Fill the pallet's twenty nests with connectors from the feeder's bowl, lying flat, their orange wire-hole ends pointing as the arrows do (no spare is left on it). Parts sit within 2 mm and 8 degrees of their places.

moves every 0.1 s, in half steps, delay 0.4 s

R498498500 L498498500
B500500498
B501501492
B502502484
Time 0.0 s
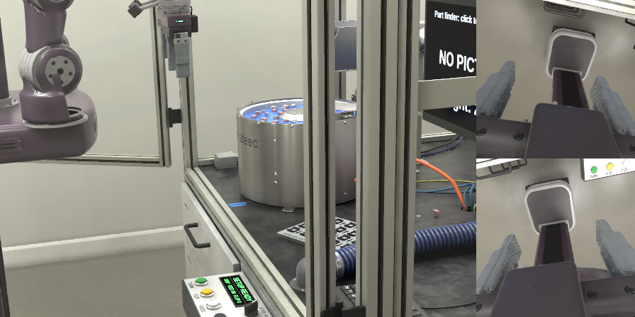C515 R464574687500600500523500403094e413483655 L455577758500600500523500403094e396486744

B502504476
B502505469
B503506462
B505506454
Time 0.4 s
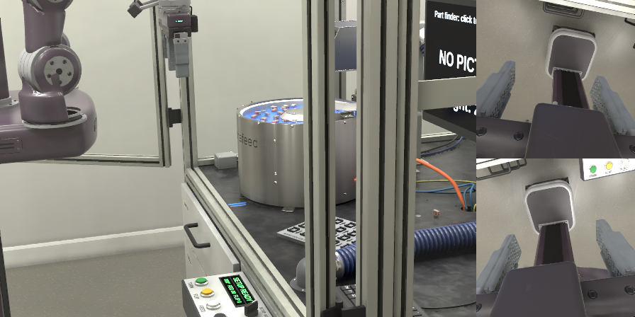C515 R464574685500600500520500402094e412483654 L457577756500600500520500402094e398486744

B505507448
R500500498 B506508442
B506509436
B507510431
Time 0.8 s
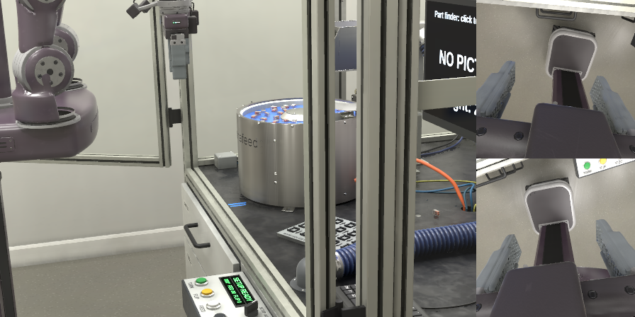C515 R463574679500600500510500400094e409483653 L464577750500600500510500400094e405486744

B507511427
B507511424
B508511420
B509511418
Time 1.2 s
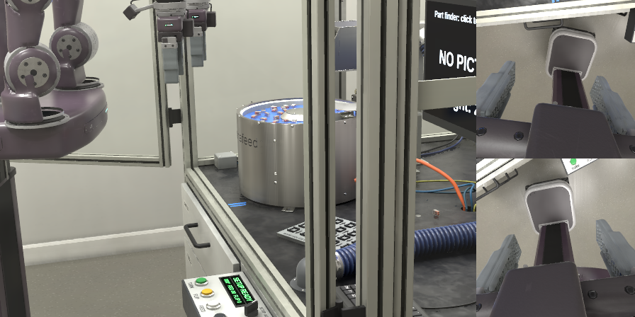C515 R462574666500600500491500400094e403483652 L476577736500600500491500400094e416486742

B508512417
B508512417
B508512417
B508512417
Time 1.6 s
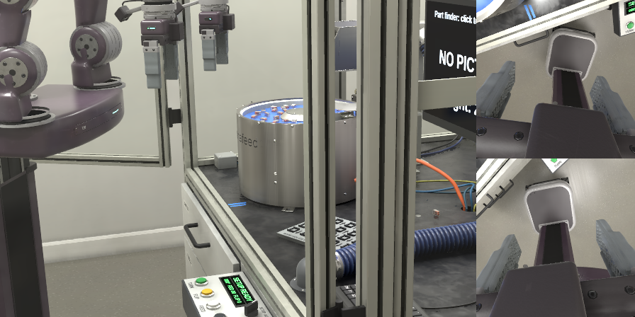C515 R455574651500600500464500407094e395483652 L487577714500600500464500407094e429486736

B508511419
B508511422
B508511425
B507510429
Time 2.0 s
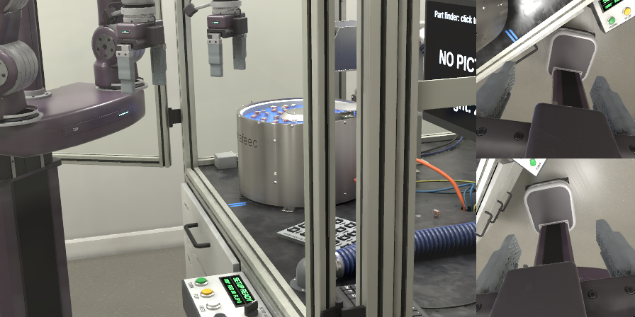C515 R445574638500600500442500418094e388483655 L492577692500600500442500418094e442486727

B506509434
B506508439
B506508444
B505507451
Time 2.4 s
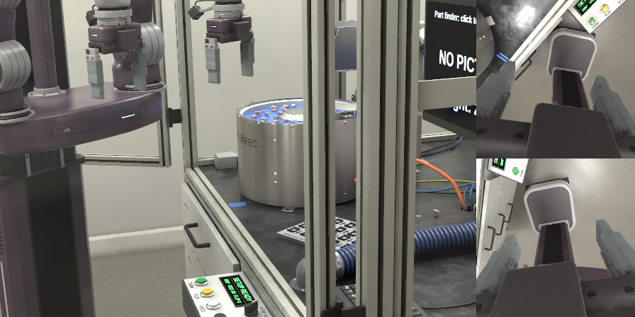C515 R436574630500600500427500431094e382483658 L492577673500600500427500431094e451486717

B504506458
B503505465
B502504472
B502503479
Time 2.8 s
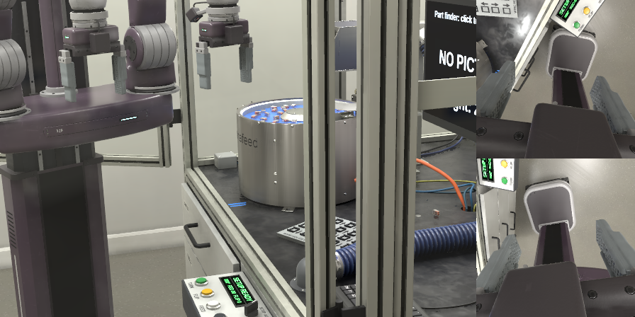C515 R426574624500600500417500445094e378483661 L489577657500600500417500445094e456486707

B501502488
hold
hold
hold
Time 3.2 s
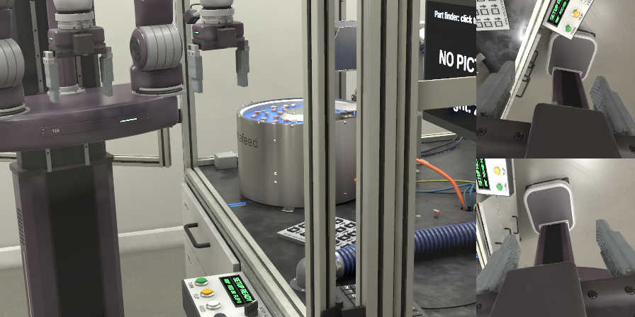C515 R421574622500600500412500452094e376483663 L487577649500600500412500452094e458486702

hold
hold
L501500513
L502502525500498500497
